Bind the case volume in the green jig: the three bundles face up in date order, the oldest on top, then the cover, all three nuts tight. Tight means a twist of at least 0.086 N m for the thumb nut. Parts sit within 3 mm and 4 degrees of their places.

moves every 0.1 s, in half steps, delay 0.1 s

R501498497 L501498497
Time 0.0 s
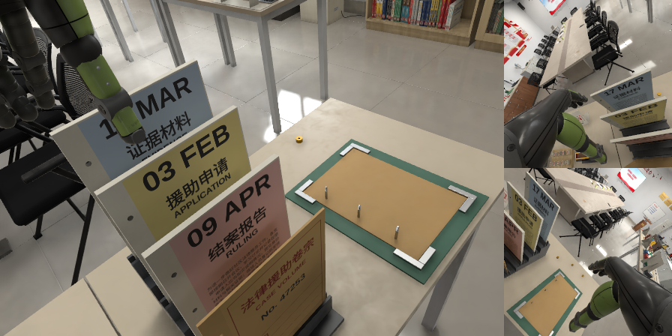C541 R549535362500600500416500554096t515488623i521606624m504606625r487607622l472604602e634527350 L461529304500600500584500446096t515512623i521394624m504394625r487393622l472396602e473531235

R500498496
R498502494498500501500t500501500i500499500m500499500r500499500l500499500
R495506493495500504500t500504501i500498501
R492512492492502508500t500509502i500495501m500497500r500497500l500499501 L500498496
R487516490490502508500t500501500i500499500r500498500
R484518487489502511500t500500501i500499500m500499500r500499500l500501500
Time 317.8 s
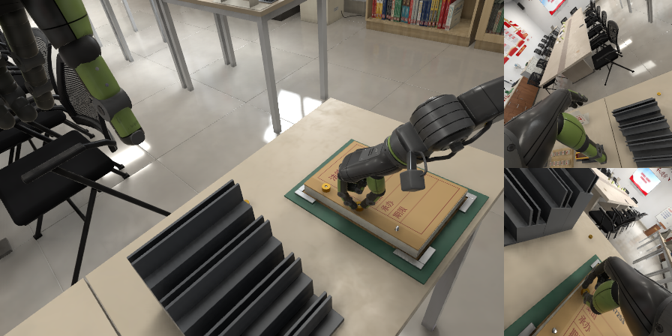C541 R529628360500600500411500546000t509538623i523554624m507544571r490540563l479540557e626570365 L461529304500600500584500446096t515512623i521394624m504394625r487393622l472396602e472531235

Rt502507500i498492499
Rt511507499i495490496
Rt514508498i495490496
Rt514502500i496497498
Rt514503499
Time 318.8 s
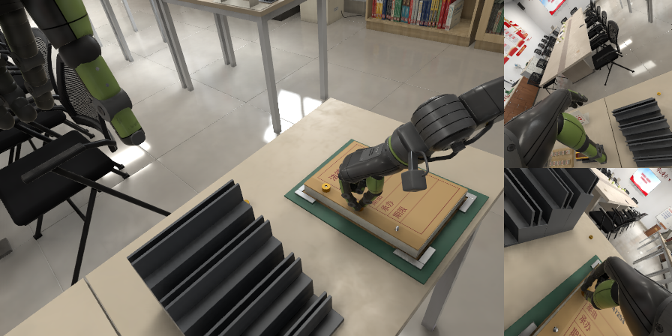C541 R529628359500600500411500545000t507542622i518550623m507544571r490540563l479540557e626571365 L461529304500600500584500446096t515512623i521394624m504394625r487393622l472396602e472531235

Rt514515493
Ri501489494
Rt507496501i498506501
Rt506493501i497509501
Ri498509501
Rt502495502i502507502
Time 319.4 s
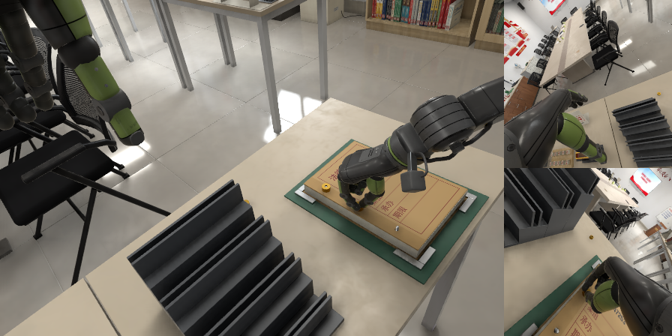C541 R529629359500600500411500545000t508540621i518551622m507544571r490540563l479540557e626571365 L461529304500600500584500446096t515512623i521394624m504394625r487393622l472396602e472531235

Rt496500502i506503502
R505500511t491507501i508498502
Rt492510500i505495501
Rt500511499i500493500
Rt511511498i495491497
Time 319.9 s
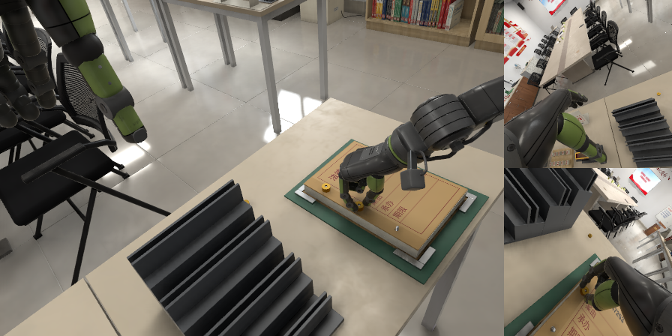C541 R530629361500600500411500546000t502539624i526552624m507544571r490540563l479540557e626570365 L462529305500600500584500446096t515512623i521394624m504394625r487393622l472396602e472531235

Rt518512498i494488495
Rt519505500i495493497
Rt515503500i496496498
Rt516505499i497494497
Rt516508497i498493496
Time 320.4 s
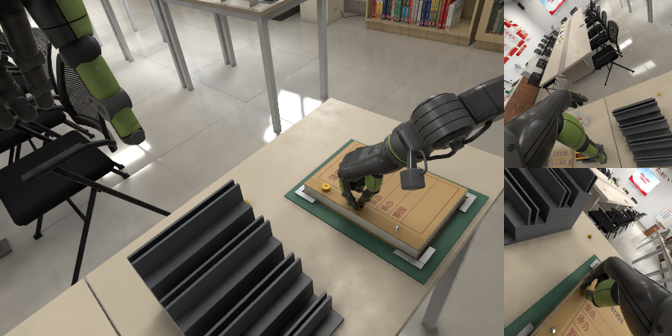C541 R529628361500600501411500546000t506543623i522550625m507544571r490540563l479540557e626570365 L461529304500600500584500446096t515512623i521394624m504394625r487393622l472396602e472531235

Rt516510496i498491495
Rt516512495i499489494
Rt515514494i499487493
Rt515515493i500486493
Rt515516493
